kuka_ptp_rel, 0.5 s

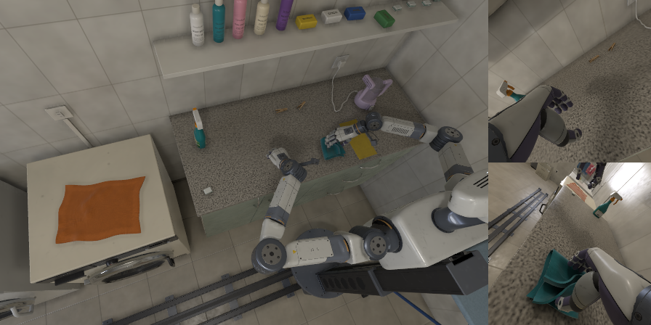R joints 72 39 -85 94 95 -49 -31, 543 -62 49, 1 4 -100, 21 98 5, 68, tips 15 5 124, 21 88 125, 4 88 125, -12 89 121, -27 91 109. L joints 110 81 -113 126 60 -53 58, 501 313 161, 8 -11 -99, -100 0 -9, 47, tips 15 -15 125, 21 -78 125, 4 -78 125, -13 -78 122, -28 -80 109. Torso joints 754. Base. Camera 123 729 1196, 37 -23 -90, -34 -94 10

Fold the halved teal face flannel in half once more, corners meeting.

R: PTP_REL {A1 2.50, A2 8.32, A3 -1.85, A4 4.00, A5 1.42, A6 -4.94, A7 -2.79}
R: GRIP(68.8)
L: PTP_REL {A1 0.08, A2 0.03, A3 0.05, A4 -0.04, A5 0.17, A6 -0.05, A7 -0.14}
L: GRIP(47.7)
SET_torso({t1 -0.8})
